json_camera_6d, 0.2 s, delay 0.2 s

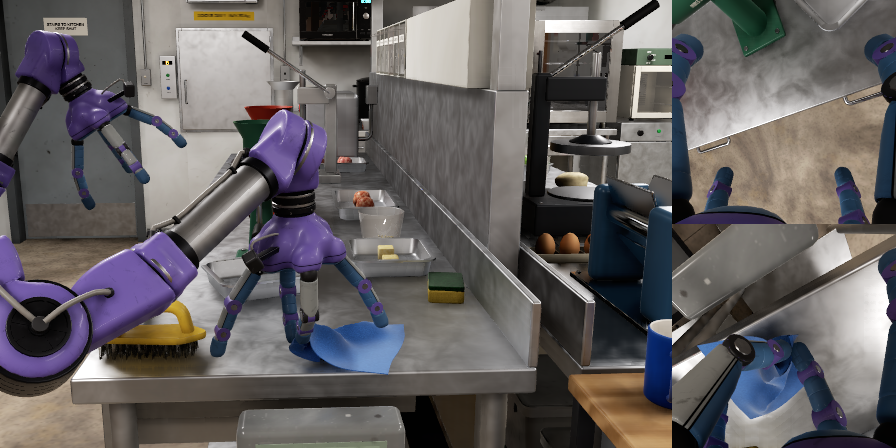R -49 157 1022, 5 96 27, -31 -24 92, 0, tips 0 -3 175, 120 0 175, 10 11 179, -120 0 175. L -411 -109 1456, 49 80 35, 39 15 -91, 195, tips 0 110 179, 110 0 179, 0 -110 179, -110 0 179. Camera 1308, 0 -98 -22
{"right": {"position": [-0.049, 0.157, 1.022], "rotation": [-0.949, 0.125, -0.288, -0.310, -0.242, 0.919], "gripper": 0.000, "thumb": [0.000, -0.003, 0.175], "index": [0.120, 0.000, 0.175], "middle": [0.010, 0.011, 0.179], "ring": [-0.120, 0.000, 0.175]}, "left": {"position": [-0.411, -0.109, 1.456], "rotation": [0.778, -0.583, 0.232, 0.387, 0.155, -0.909], "gripper": 0.195, "thumb": [0.000, 0.110, 0.179], "index": [0.110, 0.000, 0.179], "middle": [0.000, -0.110, 0.179], "ring": [-0.110, 0.000, 0.179]}}

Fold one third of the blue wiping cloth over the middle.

{"right": {"position": [-0.057, 0.136, 1.013], "rotation": [-0.949, 0.143, -0.281, -0.311, -0.272, 0.911], "gripper": 0.046, "thumb": [0.000, -0.033, 0.179], "index": [0.146, 0.000, 0.157], "middle": [-0.001, 0.034, 0.178], "ring": [-0.146, 0.000, 0.157]}, "left": {"position": [-0.410, -0.109, 1.456], "rotation": [0.778, -0.583, 0.232, 0.387, 0.155, -0.909], "gripper": 0.195, "thumb": [0.000, 0.110, 0.179], "index": [0.110, 0.000, 0.179], "middle": [0.000, -0.110, 0.179], "ring": [-0.110, 0.000, 0.179]}}
